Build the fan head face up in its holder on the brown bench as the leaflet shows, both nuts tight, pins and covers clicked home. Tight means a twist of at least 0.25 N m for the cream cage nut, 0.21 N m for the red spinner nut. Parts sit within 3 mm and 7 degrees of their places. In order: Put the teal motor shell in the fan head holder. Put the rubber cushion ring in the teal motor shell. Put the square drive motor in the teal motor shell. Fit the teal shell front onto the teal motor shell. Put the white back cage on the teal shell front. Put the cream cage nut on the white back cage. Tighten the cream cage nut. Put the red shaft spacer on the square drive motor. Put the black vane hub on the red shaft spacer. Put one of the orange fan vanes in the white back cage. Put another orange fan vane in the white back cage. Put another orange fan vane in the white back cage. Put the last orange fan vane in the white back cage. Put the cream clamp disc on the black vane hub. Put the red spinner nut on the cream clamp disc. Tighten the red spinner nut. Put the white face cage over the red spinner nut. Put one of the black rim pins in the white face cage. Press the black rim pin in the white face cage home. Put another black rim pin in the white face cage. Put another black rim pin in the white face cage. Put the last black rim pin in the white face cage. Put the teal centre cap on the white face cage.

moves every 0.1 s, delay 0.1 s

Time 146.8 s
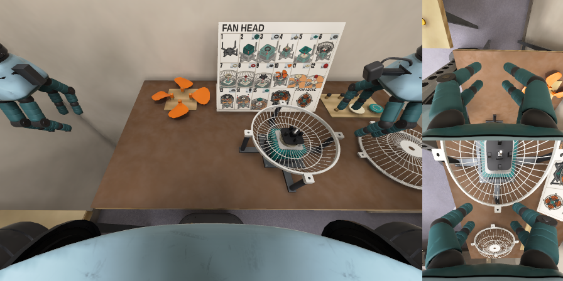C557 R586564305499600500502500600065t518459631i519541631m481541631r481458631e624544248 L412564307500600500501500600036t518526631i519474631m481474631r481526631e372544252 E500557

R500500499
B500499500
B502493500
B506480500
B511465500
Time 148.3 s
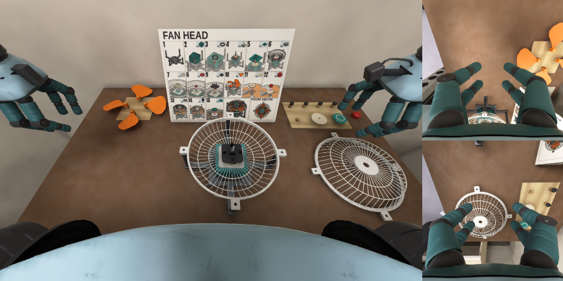C557 R585565305499600500502500600065t518459631i519541631m481541631r481458631e623544248 L411564306499600500501500600036t518526631i519474631m481474631r481526631e370544251 E500557

hold
hold
hold
hold
hold
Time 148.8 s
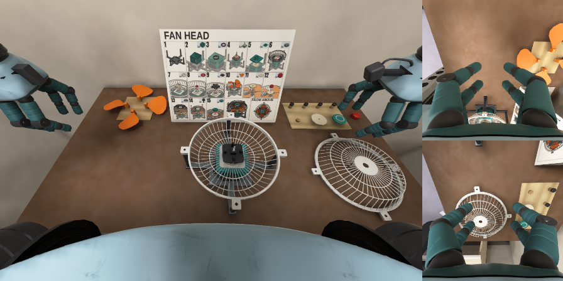C557 R586564305500600500502500600065t518459631i519541631m481541631r481458631e624544248 L412564307500600500501500600036t518526631i519474631m481474631r481526631e372544252 E500557

hold
hold
hold
hold
L499503513500500502500i500501500
L497506528500500504500t500499500m500502500r500499500
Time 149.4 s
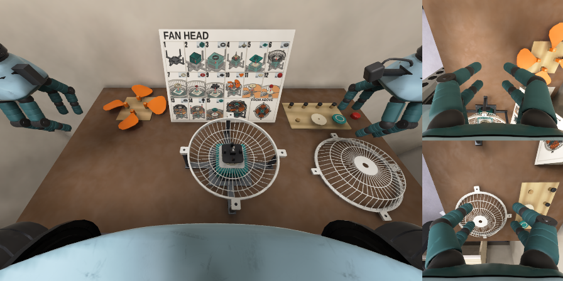C557 R586564305500600500502500600065t518459631i519541631m481541631r481458631e624544248 L412564307500600500501500600036t518526631i519474631m481474631r481526631e372544252 E500557

L495510545500500507500i500502500m500501500
L494513554500500510500i500501500
L493516559501500513500t500495498i500507498m500507498r500493498
L493519560502500514500t500497500i500503500m500503500r500497500
L493521560502501515500t500494499i500508498m500509498r500492498e525490543
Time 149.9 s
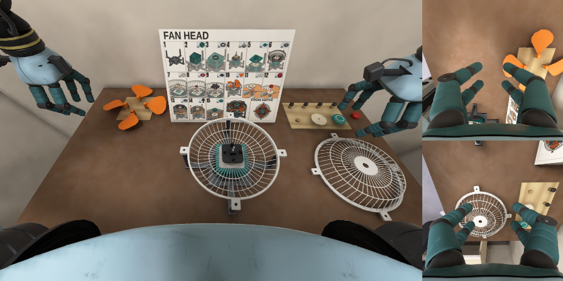C557 R586564305500600500502500600065t518459631i519541631m481541631r481458631e624544248 L410568324490599498501502600032t518524631i519476631m481476631r481524631e377540265 E500557

L494523559502501515500t500501501i500499501m500500501r500501501
L494526558502501515500t500501501m500498501
L494530556502500515500i500497501m500496501r500503501
L494537550502500514500t500501500
L495542542502501512500
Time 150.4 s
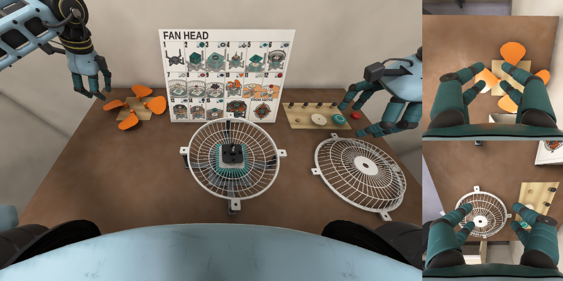C557 R586564305500600500502500600065t518459631i519541631m481541631r481458631e624544248 L407579350470595499501502600028t518522632i519478631m481479631r481522631e389538283 E500557

L497542528502501509500
L498537516502501506500
L499524506
L499512501
hold
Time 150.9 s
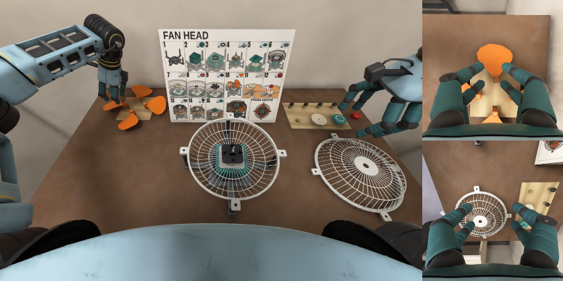C557 R586564304500600500502500600065t518459631i519541631m481541631r481458631e624544247 L405595362458591500501501600029t518523631i519478631m481478631r481522631e397543292 E500557

hold
hold
hold
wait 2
L499507502
L498514504500500501500
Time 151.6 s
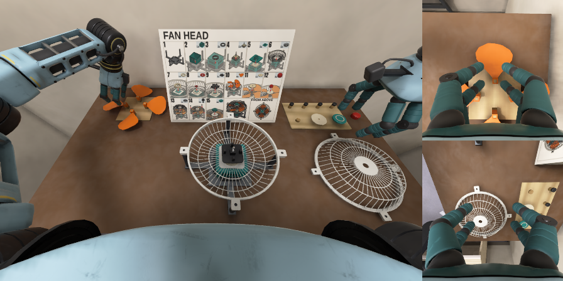C557 R586564305500600500502500600065t518459631i519541631m481541631r481458631e624544248 L405596362458591501501500600029t518523631i519478631m481478631r481522631e397543292 E500557

L498519505
L499519503t500494500i500506500m500507500r500494500
L499514500t500488500i500512500m500512500r500488500
Lt500495499i500505499m500506498r500495499
L500503499t500486494i500521491m500522490r500478491
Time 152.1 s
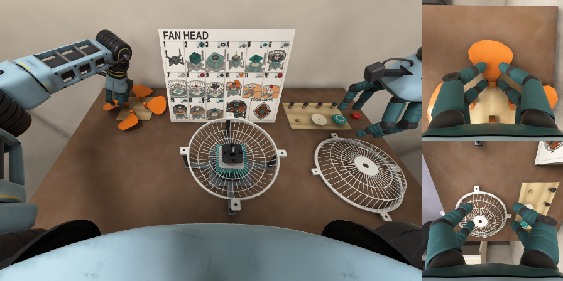C557 R586564305500600500502500600065t518459631i519541631m481541631r481458631e624544248 L405603363457590500501500600015t518515631i519484631m481485631r481516631e399546293 E500557

L500501499t500497499i500504499m500505499r500496499
Lt500486495i500520491m500521490r500479490
L500499499t500486494i500519489m500528485r500473485
L500498499t500479487i500529478m500538473r500463474
L500496499t500476484i500533472m500542466r500458467
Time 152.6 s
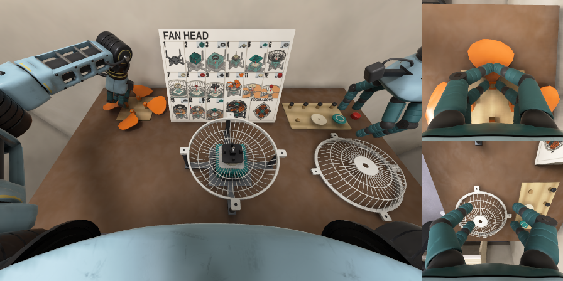C557 R586564305500600500502500600065t518459631i519541631m481541631r481458631e624544248 L405603363457590500501500600000t518506628i519496627m481489630r481512630e398546293 E500557

L500491499t500476483i500533471m500542464r500458465
L500486499m500542465
L500479499
L500476499
L500481499
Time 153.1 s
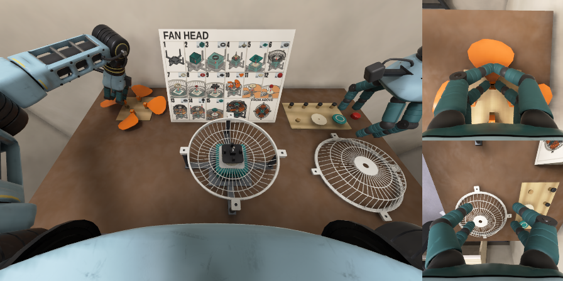C557 R586564305500600500502500600065t518459631i519541631m481541631r481458631e624544248 L405598363457590501501500600000t518506627i519496627m481489630r481511630e398545293 E500557

hold
hold
hold
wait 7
L510491492
L521483485
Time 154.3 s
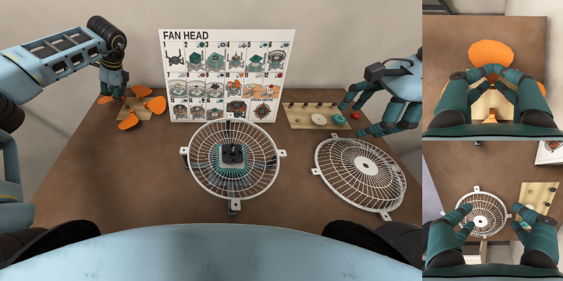C557 R586564305500600500502500600065t518459631i519541631m481541631r481458631e624544248 L405595363457590500501500600000t518506627i519496627m481489630r481511630e398543293 E500557

L535477475
L544477469e501486498
L550479465500500500500e505479499
L552482464e510470499
L554484463e516465500
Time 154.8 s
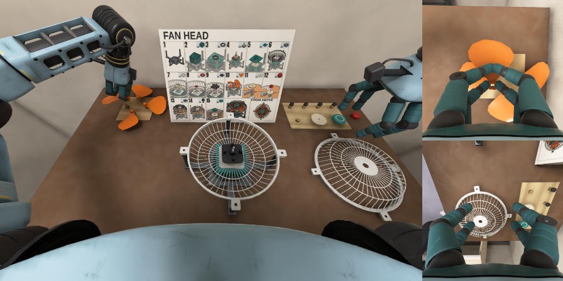C557 R586564305500600500502500600065t518459631i519541631m481541631r481458631e624544248 L417588356457590501502499600000t518506627i519496627m481489630r481511630e398538291 E500557

L554485462499499500500e521463501
L554486462e523468502
L553487462e527469502
L553488462e529474504
L553488462499500500500e533474503
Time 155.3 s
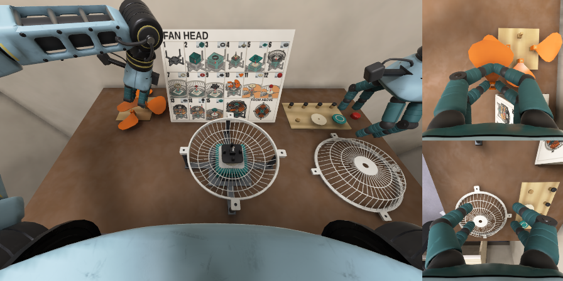C557 R586564305500600500502500600065t518459631i519541631m481541631r481458631e624544248 L439581340456590502502498600000t518506627i519496627m481489630r481511630e405524291 E500557

L554489462e536475503
L554490462e538479504
L554490462499499500500e539484505
L554491462e540488505
L554492462499499500500
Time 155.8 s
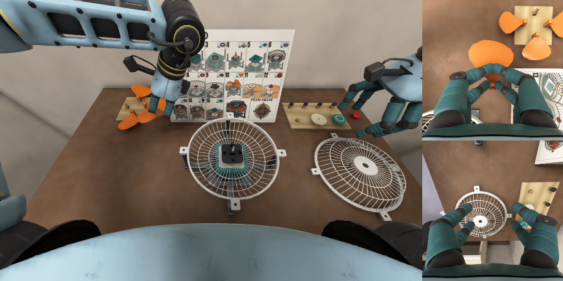C557 R586564305500600500502500600065t518459631i519541631m481541631r481458631e624544248 L464576323455590502502499600000t518506627i519496627m481489630r481511630e419514292 E500557

L554493462
L554495461499500500500
L554496461
L554500461
L551504463
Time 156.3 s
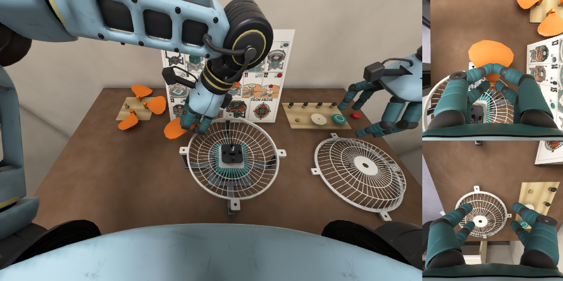C557 R586564305500600500502500600065t518459631i519541631m481541631r481458631e624544248 L485573309455589501501499600000t518506627i519496627m481489630r481511630e438510293 E500557

L541511470
L529516478
L515514488
L506508494
hold
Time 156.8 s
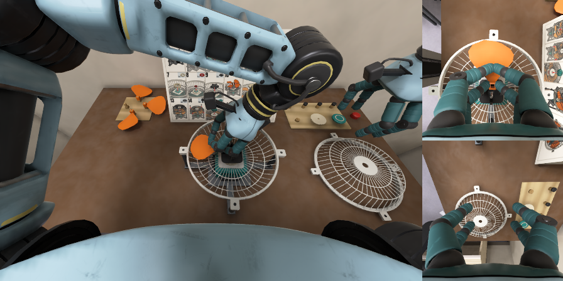C557 R586564305500600500502500600065t518459631i519541631m481541631r481458631e623544248 L503577296454589501501500600000t518506627i519496627m481489630r481511630e453512292 E500557

L500500498500500500500
hold
L499499499
hold
hold
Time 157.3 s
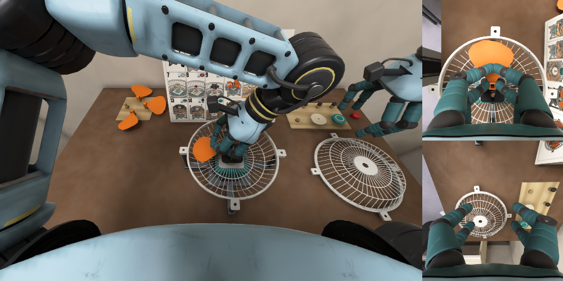C557 R586564305500600500502500600065t518459631i519541631m481541631r481458631e624544248 L504578295455589501501500600000t518506627i519496627m481489630r481511630e454512292 E500557

hold
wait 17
L498500499500500501500
L497501500
hold
hold
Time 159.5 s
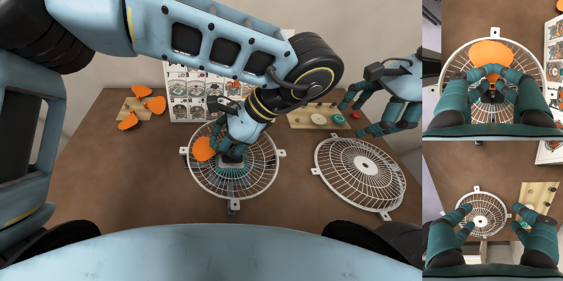C557 R586564305500600500502500600065t518459631i519541631m481541631r481458631e624544248 L504578296454589501501500600000t518506627i519496627m481489630r481511630e454512292 E500557

L498502499
L499504499
L499508499
L499511499
L499512499
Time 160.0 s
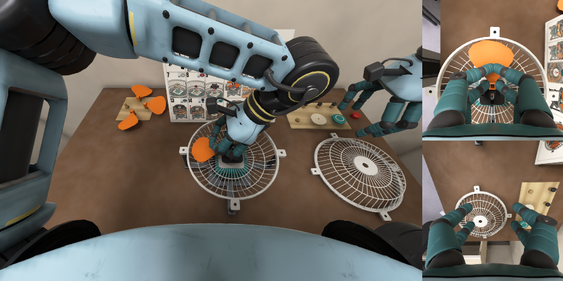C557 R586564305500600500502500600065t518459631i519541631m481541631r481458631e624544248 L503580296454589501501500600000t518506627i519496627m481489630r481511630e454513292 E500557

L499511499
L499507499
hold
hold
hold
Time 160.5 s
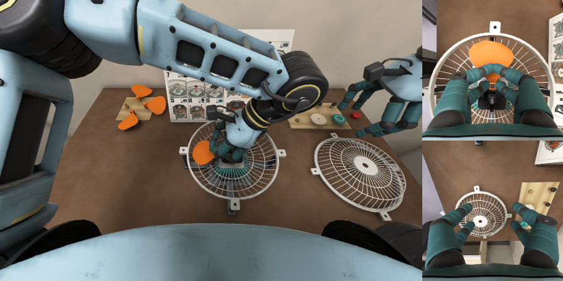C557 R586564305500600500502500600065t518459631i519541631m481541631r481458631e624544248 L503583296454589501501500600000t518506627i519496627m481489630r481511630e455514293 E500557

hold
Lt500478485i500532473m500541466r500459467
Lt500487492i500521485m500531479r500470480
Lt500504501i500498500m500507496r500493496
Lt500516503i500482504m500490501r500510501
Lt500516503i500481504m500487501r500513501
L499499499i500484504m500486502r500513502
Lm500492501r500508501
Lr500503501
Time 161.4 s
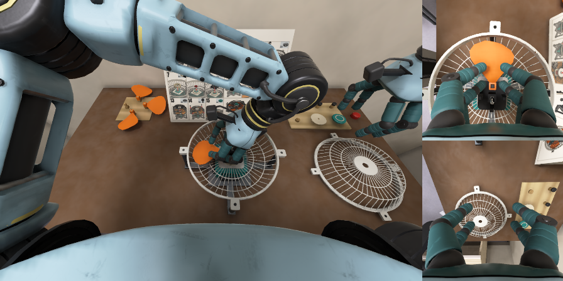C557 R586564305500600500502500600065t518459631i519541631m481541631r481458631e624544248 L503584296454589501501500600025t518521631i519481630m481479631r481521631e455514293 E500557

Lm500501500r500499500
Li500499500
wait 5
L494485503
L488471508
L475463519e476480491
